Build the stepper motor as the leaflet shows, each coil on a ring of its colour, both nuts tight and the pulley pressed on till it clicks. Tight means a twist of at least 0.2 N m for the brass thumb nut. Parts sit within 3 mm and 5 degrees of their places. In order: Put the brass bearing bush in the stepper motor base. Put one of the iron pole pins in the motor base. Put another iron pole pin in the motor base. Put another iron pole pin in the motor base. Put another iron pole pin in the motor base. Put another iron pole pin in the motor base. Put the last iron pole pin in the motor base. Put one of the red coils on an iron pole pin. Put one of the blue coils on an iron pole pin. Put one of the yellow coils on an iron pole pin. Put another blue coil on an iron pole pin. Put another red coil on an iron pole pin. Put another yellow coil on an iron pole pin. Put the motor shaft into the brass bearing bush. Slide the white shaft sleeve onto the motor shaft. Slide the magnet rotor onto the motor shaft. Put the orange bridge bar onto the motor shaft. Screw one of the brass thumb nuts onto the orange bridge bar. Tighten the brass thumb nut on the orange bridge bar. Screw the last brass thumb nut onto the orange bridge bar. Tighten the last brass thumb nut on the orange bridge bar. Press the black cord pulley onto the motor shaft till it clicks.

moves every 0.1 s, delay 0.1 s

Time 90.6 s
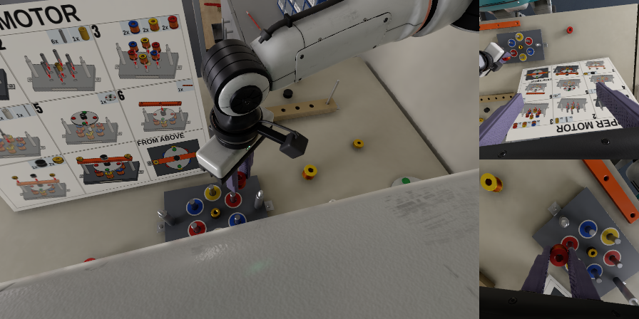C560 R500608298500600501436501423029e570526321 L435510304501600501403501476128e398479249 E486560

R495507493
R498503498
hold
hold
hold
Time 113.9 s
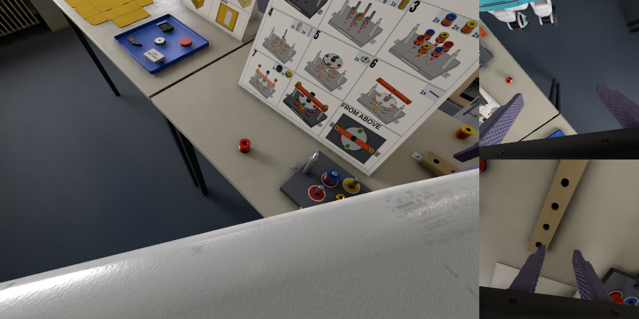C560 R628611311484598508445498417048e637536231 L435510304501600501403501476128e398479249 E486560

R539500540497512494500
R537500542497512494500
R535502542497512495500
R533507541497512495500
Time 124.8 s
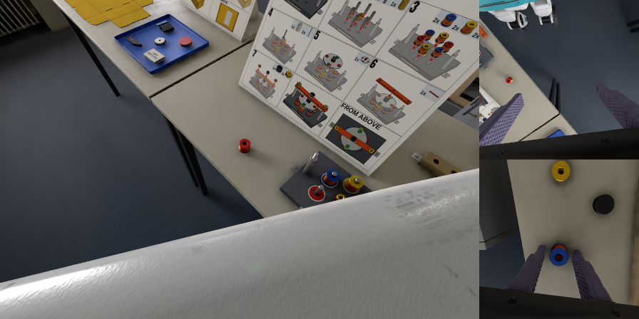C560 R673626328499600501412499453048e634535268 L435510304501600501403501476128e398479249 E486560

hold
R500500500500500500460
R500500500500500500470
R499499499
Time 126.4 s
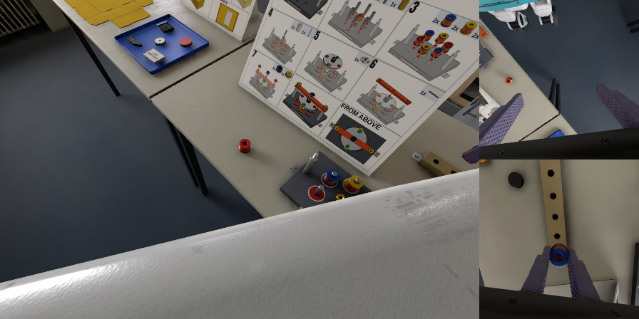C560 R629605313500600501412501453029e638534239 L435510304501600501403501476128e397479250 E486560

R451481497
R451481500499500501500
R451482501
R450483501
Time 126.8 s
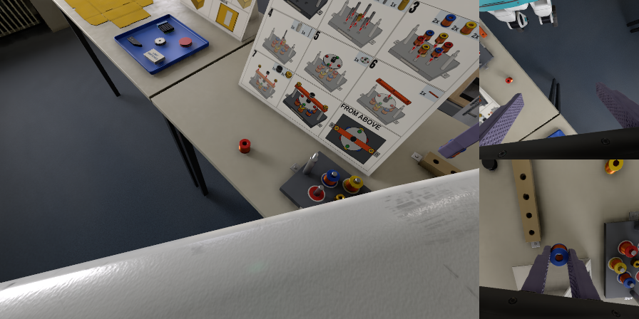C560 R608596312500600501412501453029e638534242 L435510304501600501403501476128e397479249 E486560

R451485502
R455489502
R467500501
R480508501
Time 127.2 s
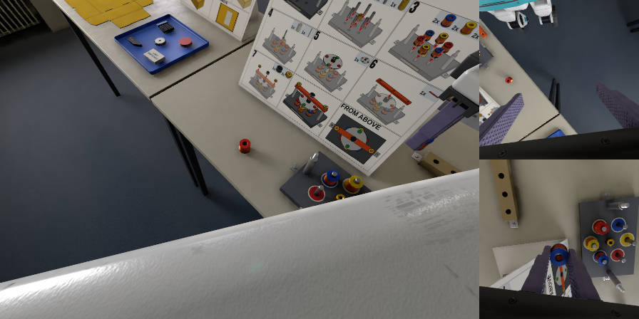C560 R588591313500600501412500453029e637533256 L435510304501600501403501476128e397479249 E486560

R491507501
hold
R500500500
hold
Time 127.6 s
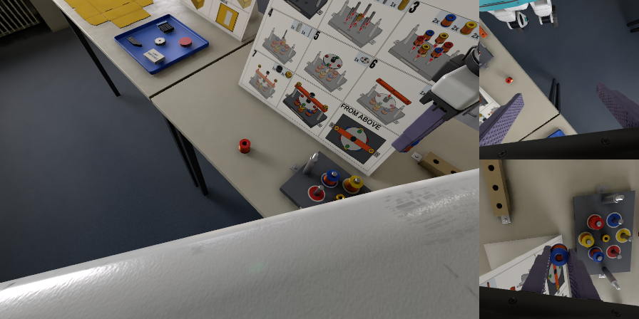C560 R584593313499600501412500453029e636533260 L435510304501600501403501476128e397479249 E486560

hold
B501500508
B503500522
R499497500 L499498500e503495496 B506500537
R498497501 L498498500 B508500550
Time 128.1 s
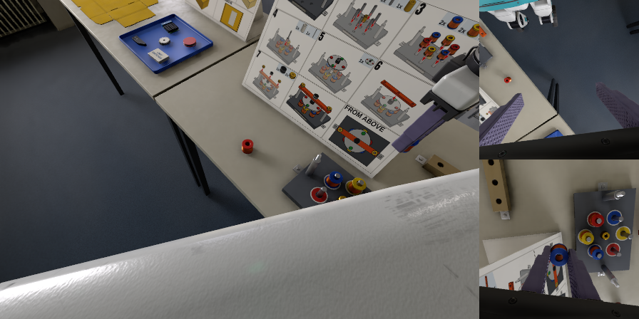C560 R584593313499600501412499453029e636533260 L435510304500600501403501476128e397479250 E486560

B509501560
B509501566
R499500500 B510501570
B510500570
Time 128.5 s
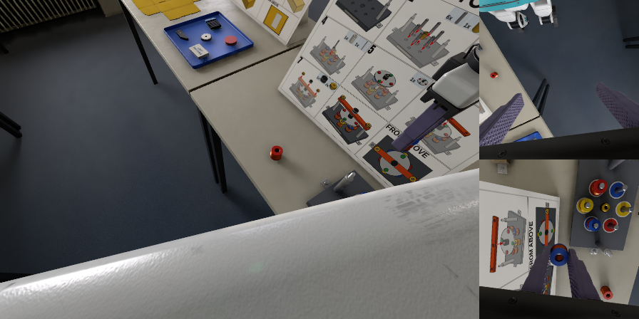C560 R584592313499600500412499453029e636533260 L434510304501600501403501476128e398478248 E486560

B510500566
B509500558
B507501548
B505501535
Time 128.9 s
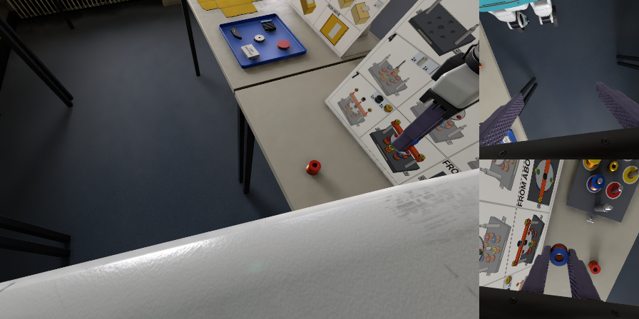C560 R584592313499600500412500453029e636533260 L434510304501600501403501476128e398478248 E486560

R501499499 B503500520
L501500500 B503500506
R502503499 L502502501 B509500500
B521500499
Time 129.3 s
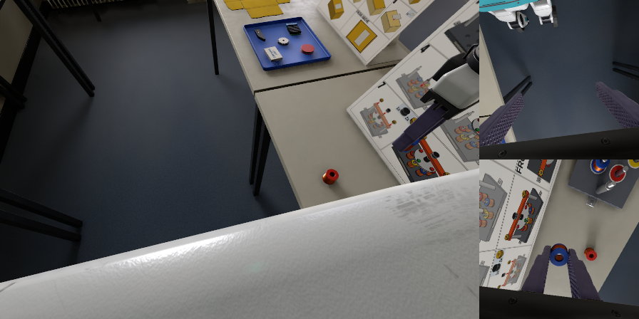C560 R584592313499600500412500453029e636533260 L434510304501600501403501476128e398478248 E486560

B534500499
B545500499
B553500499
R500500501 B559500499
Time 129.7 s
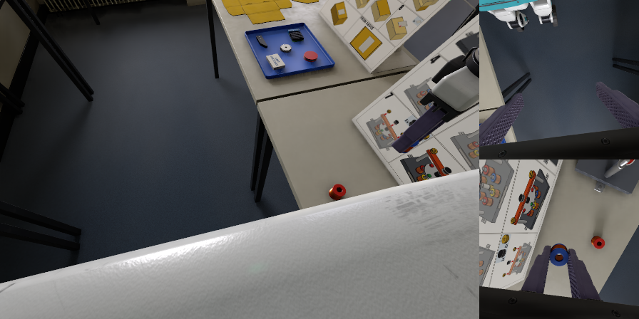C560 R584593313499600501412500453029e636533260 L435510305501600501403501476128e398478249 E486560

B562500499
B562500499
B560500499
B555500499
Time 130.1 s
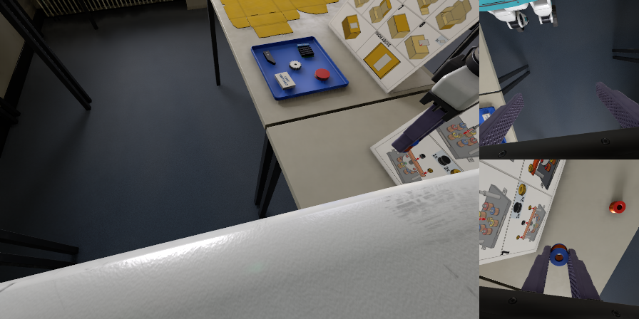C560 R584593313499600501412500453029e636533259 L435510305501600501403501476128e398478248 E486560

B547500500
B537500500
B526500500
B513500499
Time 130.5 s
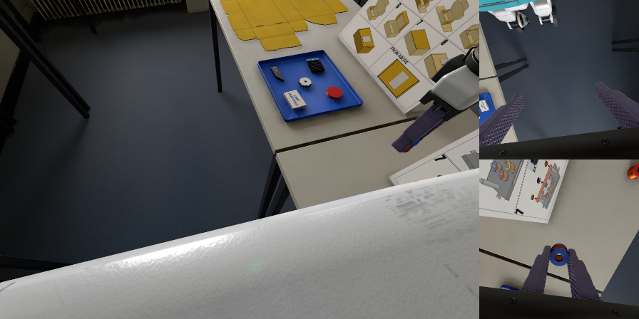C560 R584593313499600500412499453029e636532259 L435510305501600501403501476128e398478248 E486560

B502500498
L501499497 B496500492
B492500483
B488500474
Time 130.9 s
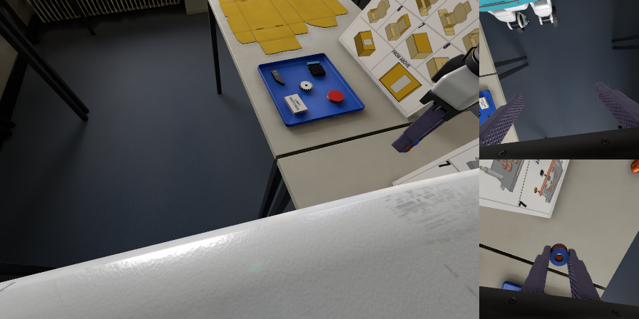C560 R584593313499600500412500453029e636533260 L435510305501600501403501476128e398478249 E486560

R501497500 L501497500 B485500466
R501497498 L501497499 B481501458
B478501450
B475501443
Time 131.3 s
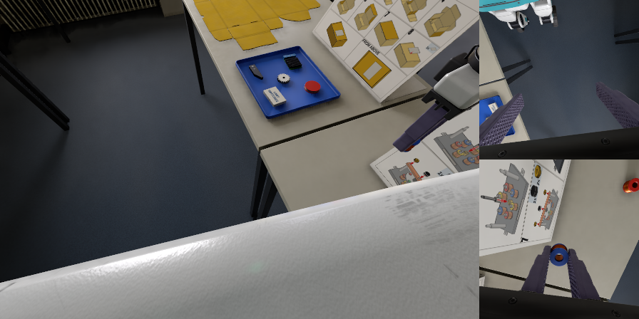C560 R585592313499600501412500453029e636532259 L435510305501600501403501476128e398478248 E486560

L501500500 B472502437
R501500500 B469502432
B468502428
R500499499500501500500 B466502424
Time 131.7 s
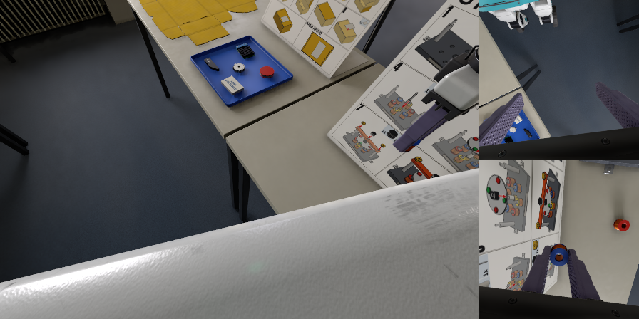C560 R585593313499600501412499453029e636532259 L435510305501600501403501476128e398478249 E486560

B465503422
B464503420
B464503420
R500500500 B464503420
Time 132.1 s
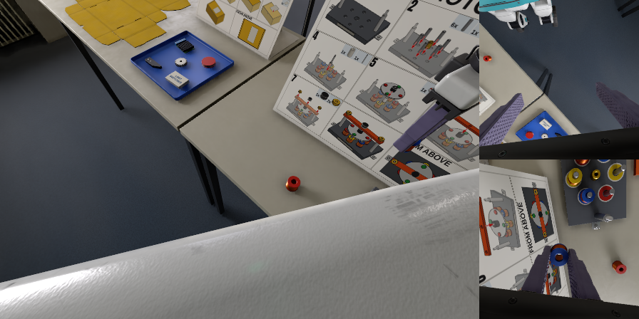C560 R585592313499600501411499454029e636533259 L435510305501600501403501476128e398478249 E486560

B465503422
B466502424
B468502427
B469502432
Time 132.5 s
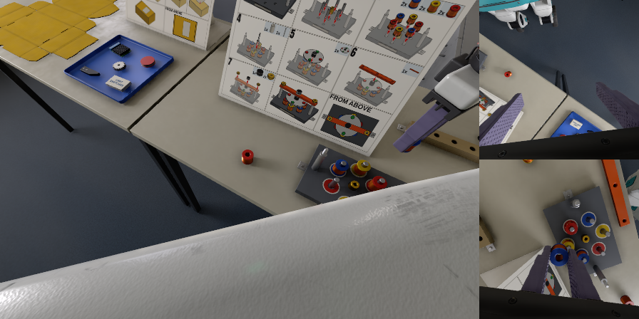C560 R585592313499600501411499454029e636533259 L435510305500600501403501476128e398478249 E486560

B472502437
B475501443
B478501450
B480501458
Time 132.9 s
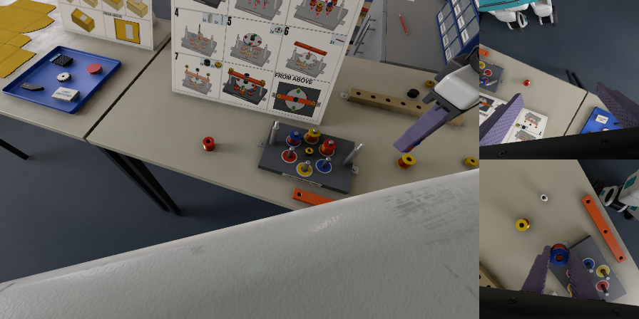C560 R585592313499600501411499454029e636533259 L435510305500600501403501476128e398478249 E486560

L499500500 B484500465
R499499500 B488500473
R499500501 L499500501 B492500482
R498503502 L498503501 B496500492
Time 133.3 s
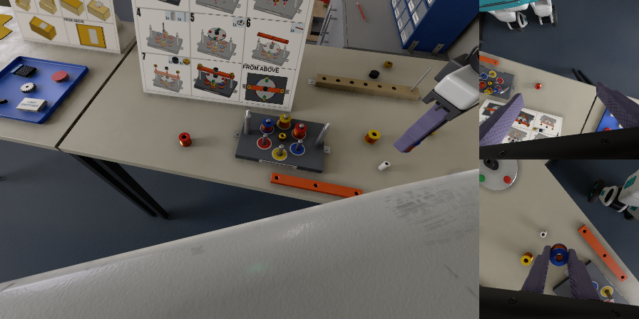C560 R585592313499600501411499454029e636533259 L435509305500600501403501476128e398478249 E486560

L498503500
hold
R500499500500499500500
hold
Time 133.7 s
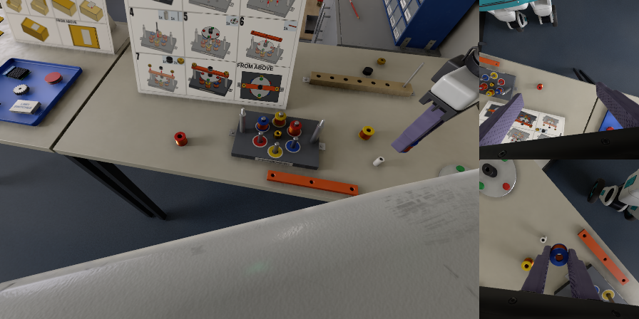C560 R584593313499600501411499454029e636533260 L435510305501600501403501476128e398478249 E486560

hold
R500500500
L500500500
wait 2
R490498500500504500500
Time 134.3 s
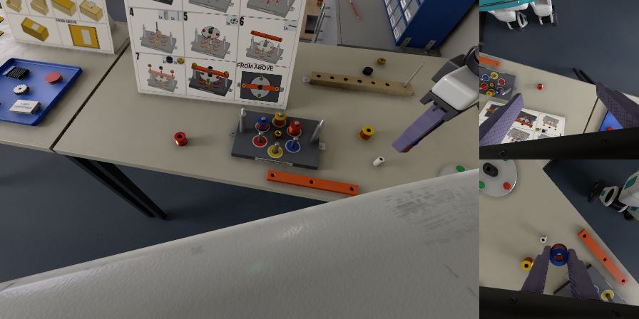C560 R584593313499600501412499453029e636533260 L435510305501600501403501476128e398478249 E486560

R478498500500508500500
R468504501500512500500
R461511502500516500500
R459513503500517500500
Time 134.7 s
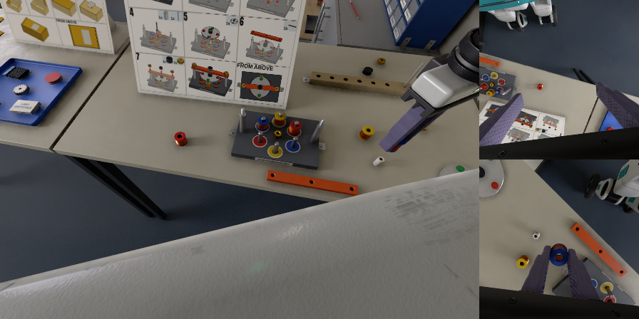C560 R576593314499600501407500463029e634532267 L435510305501600501403501476128e398478249 E486560

R459513506500517501500
R460513511500517501500
R463513515500517501500
R465514519500517501500e474503535
